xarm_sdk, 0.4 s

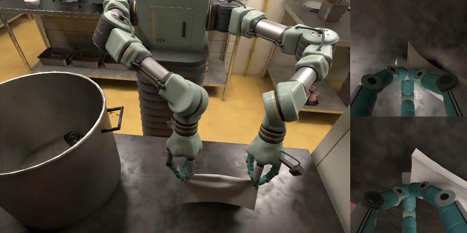R 626 88 140, 26 0 -96, -1 100 0, 0, tips 0 -6 148, 7 3 146, -7 5 147. L 625 301 140, 26 0 -97, 84 -50 22, 1, tips 0 8 147, 7 -5 147, -6 -5 146. Camera 960 82 693, -72 -4 -70, -9 100 3
right.set_servo_cartesian([625.6, 88.0, 139.5, 180.0, 15.3, -179.7])
right.set_gripper_position(0)
right.move_thumb(0.0, -5.7, 147.6)
right.move_index(7.3, 2.6, 146.4)
right.move_middle(-6.6, 5.0, 146.6)
left.set_servo_cartesian([624.8, 301.1, 139.8, 167.0, -7.3, 61.1])
left.set_gripper_position(3)
left.move_thumb(0.0, 7.5, 146.8)
left.move_index(7.2, -5.2, 147.1)
left.move_middle(-6.3, -5.5, 146.4)

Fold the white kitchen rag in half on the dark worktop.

right.set_servo_cartesian([625.5, 88.0, 139.6, 180.0, 15.3, -179.7])
right.set_gripper_position(270)
right.move_thumb(0.0, 26.5, 122.9)
right.move_index(-28.1, -15.8, 112.2)
right.move_middle(28.9, -17.2, 111.3)
left.set_gripper_position(259)
left.move_thumb(0.0, -23.5, 124.1)
left.move_index(-29.8, 16.6, 110.5)
left.move_middle(27.2, 15.9, 112.1)
